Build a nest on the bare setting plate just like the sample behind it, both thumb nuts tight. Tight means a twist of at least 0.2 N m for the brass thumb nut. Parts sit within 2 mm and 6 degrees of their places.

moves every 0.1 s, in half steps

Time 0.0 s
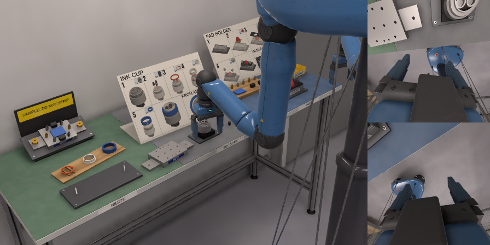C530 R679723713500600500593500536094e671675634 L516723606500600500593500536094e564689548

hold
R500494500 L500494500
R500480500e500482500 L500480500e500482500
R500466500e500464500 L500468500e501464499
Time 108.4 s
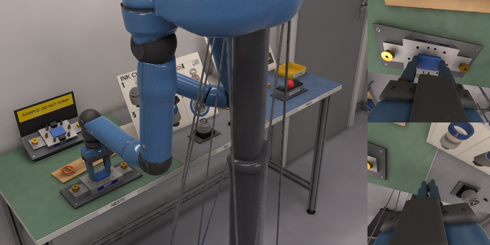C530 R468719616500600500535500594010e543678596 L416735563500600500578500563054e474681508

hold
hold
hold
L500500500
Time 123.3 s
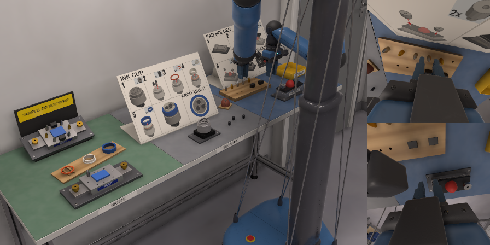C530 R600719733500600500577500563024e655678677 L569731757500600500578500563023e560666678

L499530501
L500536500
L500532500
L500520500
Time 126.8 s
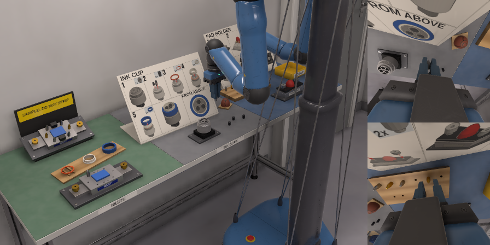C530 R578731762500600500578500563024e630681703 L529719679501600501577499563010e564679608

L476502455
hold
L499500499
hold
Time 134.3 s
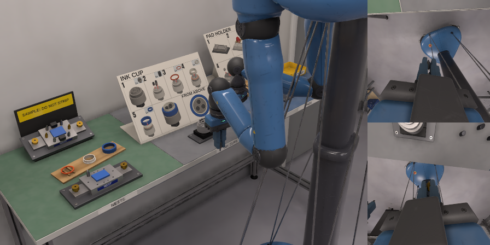C530 R543719623500600500556500583010e620681616 L524719577500600500590500544010e554679506

B529526516
B533529518
B536531520
B539533521
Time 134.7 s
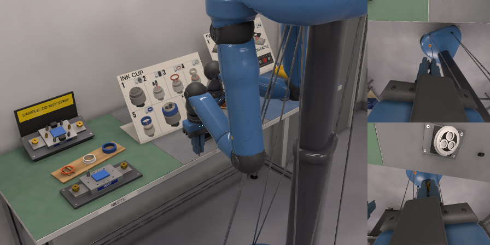C530 R524719618500600500552500586010e597681614 L506719571500600500587500549010e539679502

B540534522
B541535522
B540535522
B539534522
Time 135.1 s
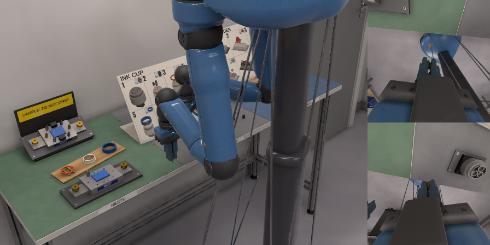C530 R493719609500600500545500589010e570681611 L479719561500600500583500555010e519679495

B538532521
B536530519
B532528517
B527524516
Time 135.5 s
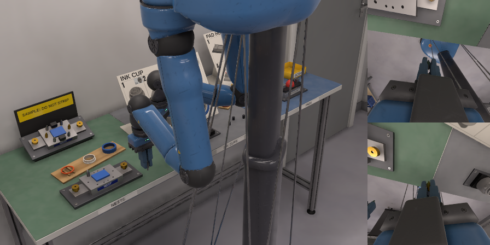C530 R470719600500600500540500592010e547681607 L458719552501600500580500560010e503679488

B523520513
B518515510
B513511507
B507506504
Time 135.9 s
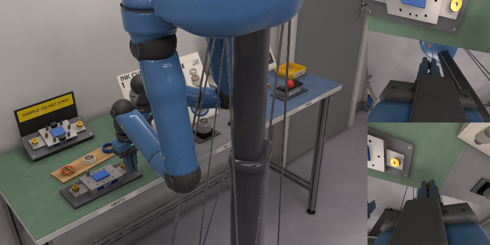C530 R457719594501600500536500593010e534681604 L448719546501600500578499563010e494679484

hold
hold
L489498515
L470498527
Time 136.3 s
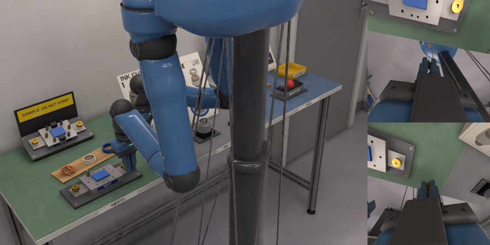C530 R457719594500600500536500593010e534681604 L447719546500600500578500563010e493679485

L455500538
L446502546
L437500556
L433500563
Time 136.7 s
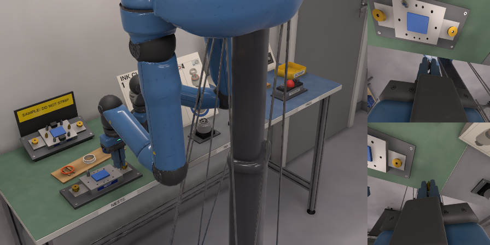C530 R457719594500600500536500593010e534681604 L435719557501600500578499563010e484682498

L431504565
L433510563
L442520553
L455530538
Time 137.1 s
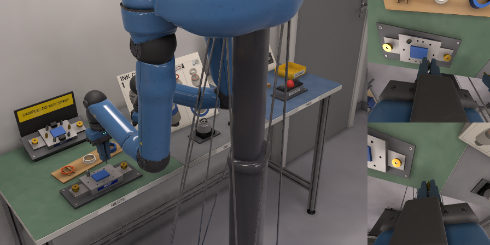C530 R457719594500600500536500593010e534681604 L422721569501600500578500563010e471681512

L469534526
L481532518
L492522509
L499514501
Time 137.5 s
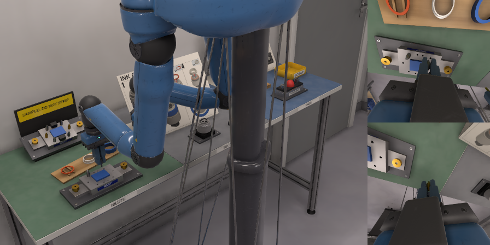C530 R457719594500600500536500593010e534681604 L415728575501600500578500563010e468680516

L500510500
hold
hold
hold
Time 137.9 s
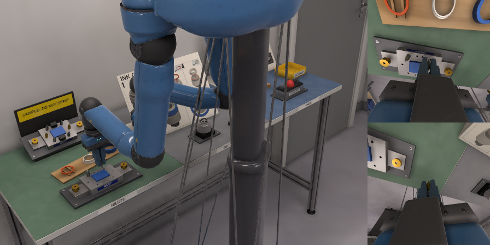C530 R457719594500600500536500593010e534681604 L415730575500600500578500563010e468680515

L504502501
L507502504
L507502504
L506504503
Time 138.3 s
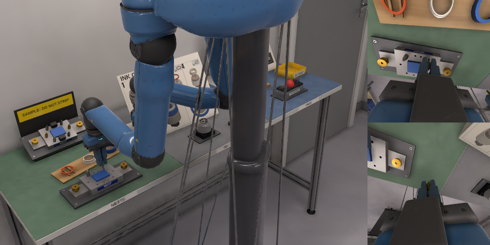C530 R457719594500600500536500593010e534681604 L416730575500600500578500563010e468680515

L503506503
L501508501
L500510500
L500510500
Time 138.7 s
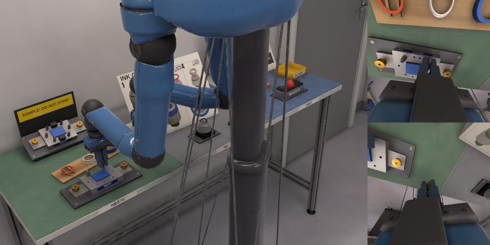C530 R457719594500600500536500593010e534681604 L417733575500600500578500563010e468680515

hold
L500500500
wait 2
L500508500
L500516500500500500510
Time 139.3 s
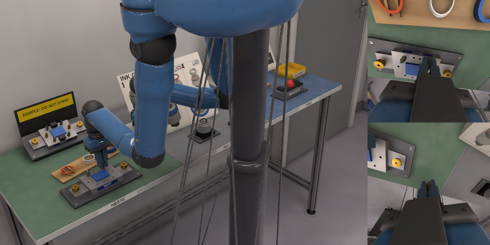C530 R457719594500600500536500593010e534681604 L417734575500600500578500563010e468680515

L500512500500500500508
L500504500
hold
R497500497500502500500 L501496499
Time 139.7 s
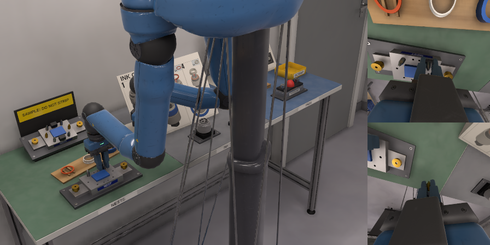C530 R457719594500600500536500593010e534681604 L417735575500600500578500563018e469680515

R484500488500510500500 L501472499
R470498476500518500500 L498446496
R457498467500522500500 L492430482
R445500459500522500500 L485428460
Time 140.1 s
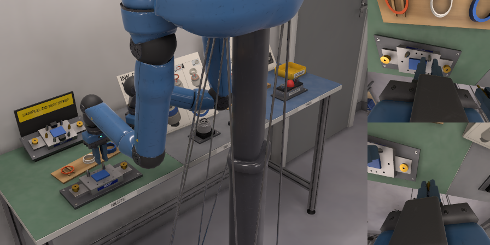C530 R451719590500600500547500588010e526681604 L416725574500600500578500563018e468680515

R434500451500522500500 L473452431
R426498445500522500500 L465482407
R423498442499522501500 L463498397
R424498440499524501500 L463500397
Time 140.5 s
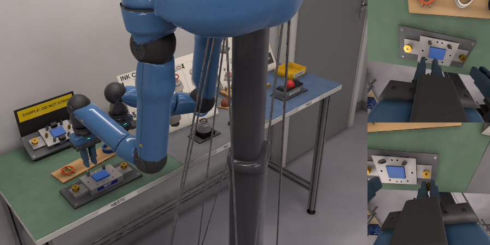C530 R435719578501600501561499579010e509681599 L409719556501600501578499563018e471681509

R426500442499524501500 L463500397
R425500443499522501500 L462502399
R423504445499522501500 L463502400
R425512446500520500500 L463500400
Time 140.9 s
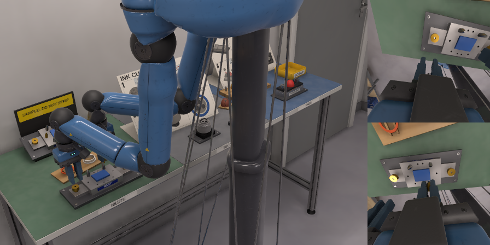C530 R421719566500600500573500568010e492677592 L402719536501600501578499563018e473681505

R439522454500512500500 L468500410
R454530464 L473502425499500501500
R469532475 L485502457
R479530484
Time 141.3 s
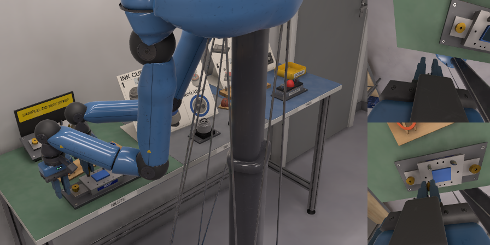C530 R408726556501600501578499562010e481672586 L396719518500600501578499563018e472681503

R491524495 L500498500
R499518501
R500510503
R500504500
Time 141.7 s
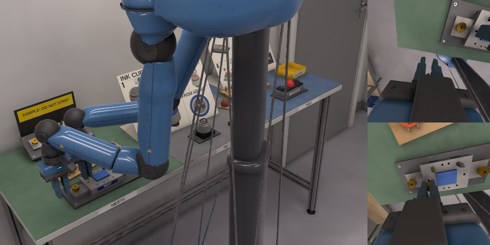C530 R406730555500600500578500562010e480671586 L396719518500600500578500563018e472681503

hold
hold
R500500500
hold
hold
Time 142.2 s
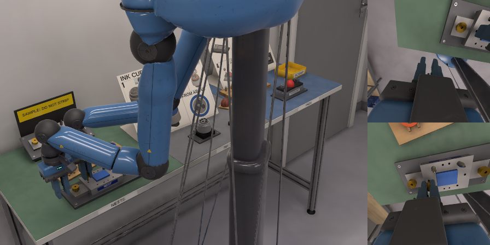C530 R406730555500600500578500563010e480671586 L396719518500600500578500563018e472681503

hold
R500502500
R501504499
R501506499
R501508501499500501500
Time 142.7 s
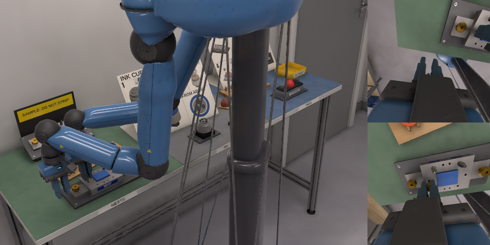C530 R406731555500600500578499563010e480671586 L396719518500600500578500563018e472681503

R501508501
R500508500
R500506500
hold
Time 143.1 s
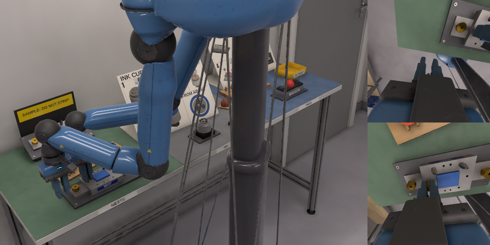C530 R406733555500600500578500563010e480671586 L396719518500600500578500563018e472681503

hold
R500510500
R500518500500500500510
R500512500500500500507
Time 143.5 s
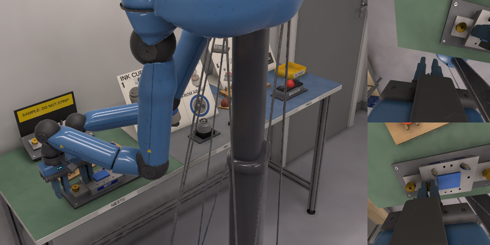C530 R406735555500600500578500563010e480671586 L396719518500600500578500563018e472681503

hold
hold
R500496500
R500472500
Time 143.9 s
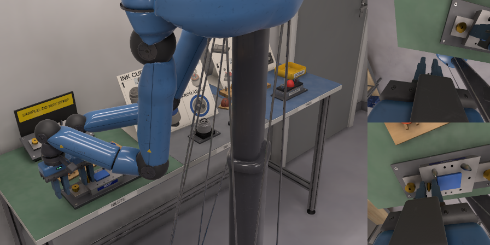C530 R406735555500600500578500562017e480671586 L396719518500600500578500563018e472681503

R503446503500500500507
R516428515500496500500
R536426532500492500500
R555452552500488500500
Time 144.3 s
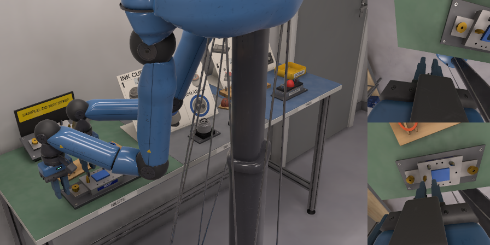C530 R410721559499600499576501565017e484673588 L396719518500600500578500563018e472681503

R572484570501484499500
R579498576501482499500
R581500578501480499500
R579502576501480499500
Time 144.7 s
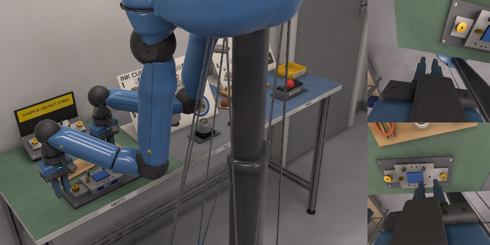C530 R426718575499600500567501574024e501680597 L396719518500600500578500563018e472681503

R579502576501480499500
R579502576501482499500
R579502576501482499500
R579502576501480499500
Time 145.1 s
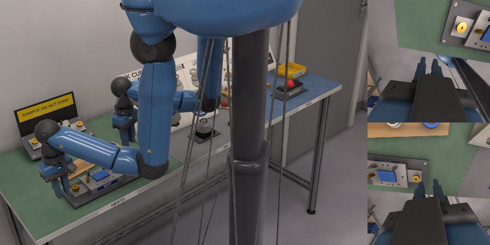C530 R443719592500600500555500583024e519682602 L396719518500600500578500563018e472681503

R581500578500480500500
R579500576500482500500
R578502575503482500500
R572502567503482500500
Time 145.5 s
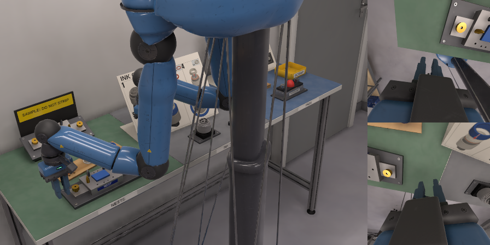C530 R460719608499600499543501590024e537680600 L396719518500600500578500563018e472681503

R561500557501484499500
R536500535
hold
hold
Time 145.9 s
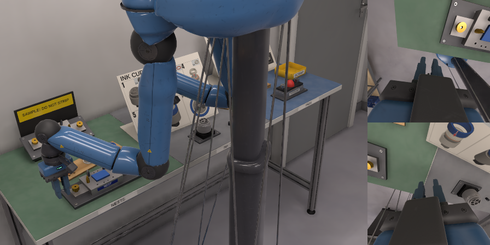C530 R469718616500600499537501593024e543678595 L396719518500600500578500563018e472681503

hold
hold
hold
B500498499
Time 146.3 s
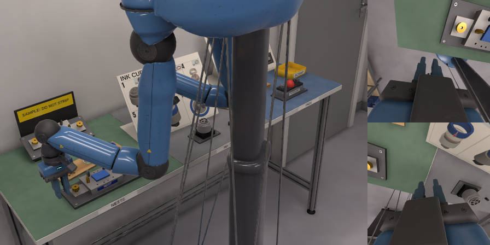C530 R468719616500600500537500593024e543678595 L396719518500600500578500563018e472681503

B499492494
B498484487
B497475480
B496466474
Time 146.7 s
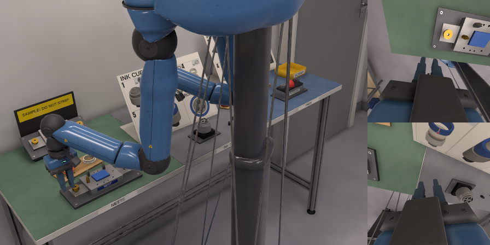C530 R474718623500600500540500592024e548678600 L398719527500600501580499560018e473681511

B495460469
B494455465
R503500503 B493452463
B493450461
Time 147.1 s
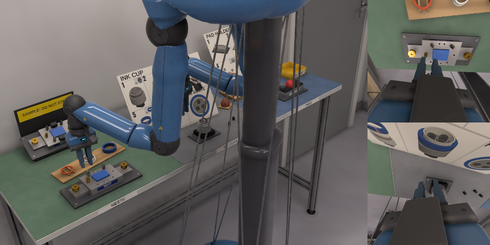C530 R492719645500600500549500587024e564678614 L407719558500600500586500551018e480681533

B493450460
B493450461
B493453463
B494457466
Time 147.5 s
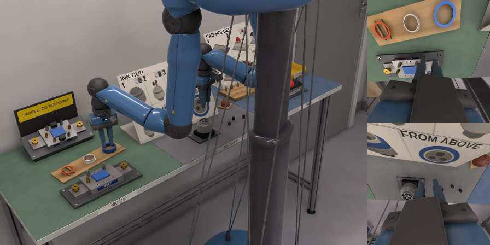C530 R519719669500600499560500580024e583678627 L422719594500600500592500539018e490681557

B495463471
B497469476
B498477482
B498486489
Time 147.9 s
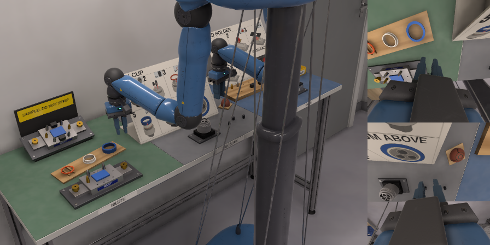C530 R533719679500600499565501576024e596678634 L432718610500600500594500533018e498681571

B499495495
hold
hold
hold
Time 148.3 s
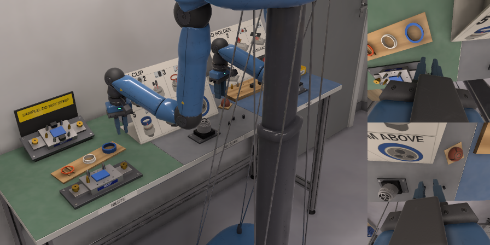C530 R534719680500600500566500575024e597678635 L432719611500600500595500532018e499681573

hold
hold
R509500529500502500500
R515500559500506500500
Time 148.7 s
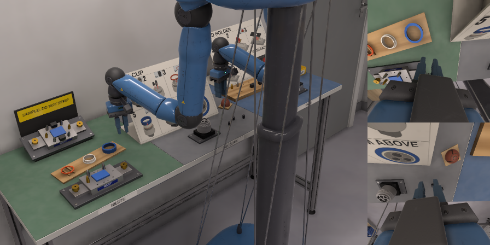C530 R535719682500600500566500575024e596678635 L432719612500600500595500532018e499681573

R516500578500508500500
R518500591500508500500
R520500598501508499500
R524500599501508499500
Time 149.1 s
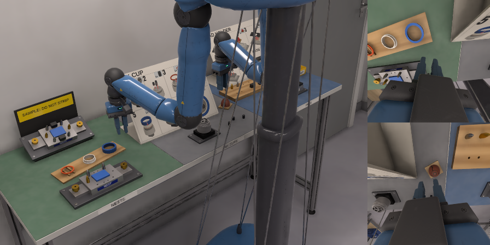C530 R539719704500600499571501570024e584681639 L432719612500600500595500532018e499681572

R524500599501508499500
R524500599501510499500
R522498598501510499500
R519502595500508500500
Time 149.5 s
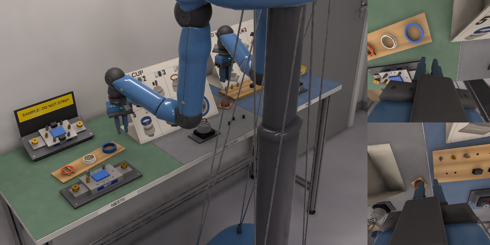C530 R544719726500600499576501565024e575682653 L432719612500600500595500532018e499681573

R518522585500508500500
R517544568501506499500
R509554538
R503550511
